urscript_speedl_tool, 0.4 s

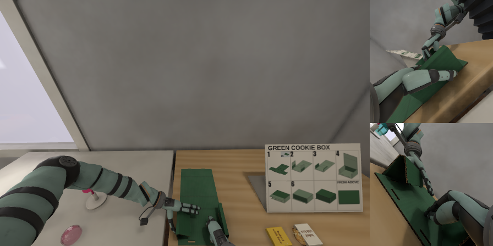R 85 611 233, -13 86 49, -23 -51 83, 0, tips 11 43 101, 17 41 105, 3 44 104. L -27 624 276, 33 94 -7, -95 33 -1, 81, tips 72 -26 84, 22 -120 81, 4 -129 86. Base. Camera 1382, -1 48 88, 100 2 0

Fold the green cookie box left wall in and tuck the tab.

speedl(in_tool([0.000, 0.000, -0.001, 0.00, 0.00, 0.00]), a=5) # right
rq_move(255) # right
set_thumb([0.000, 0.000, 0.000]) # right
set_index([0.000, 0.000, 0.000]) # right
set_middle([0.000, 0.000, 0.000]) # right
speedl(in_tool([-0.006, 0.009, 0.001, -0.10, -0.06, 0.02]), a=5) # left
rq_move(0) # left
set_thumb([-0.002, 0.002, 0.001]) # left
set_index([0.000, 0.000, 0.000]) # left
set_middle([0.000, 0.000, 0.000]) # left
set_base([0.000, 0.000, 0.000])
